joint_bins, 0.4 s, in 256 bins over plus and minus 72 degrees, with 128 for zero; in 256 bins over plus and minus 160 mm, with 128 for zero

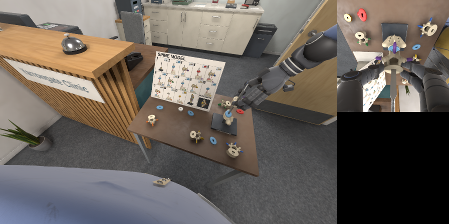R joints 122 49 -108 128 -57 25 -7, 598 -106 208, -3 41 -91, -100 -6 0, 40, tips 0 -33 176, 15 30 178, -15 31 178. Torso joints 525. Base. Camera 124 27 575, 57 27 -78, 43 -90 -1

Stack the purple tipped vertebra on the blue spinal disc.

127 128 128 128 128 126 128 43 128 128 128 128 128 128 128 128 128 128 128 128 128
